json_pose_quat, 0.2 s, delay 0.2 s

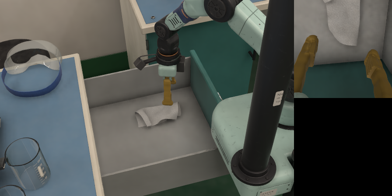R 332 211 109, -1 2 -100, 93 -38 -2, 78. Camera -449 408 889, 70 -11 -71, -23 -97 -7
{"arm": {"position": [0.332, 0.211, 0.109], "rotation": [0.011, -0.829, -0.558, 0.000], "gripper": 0.078}}

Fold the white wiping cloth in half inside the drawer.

{"arm": {"position": [0.330, 0.220, 0.096], "rotation": [0.022, -0.894, -0.447, -0.001], "gripper": 0.067}}
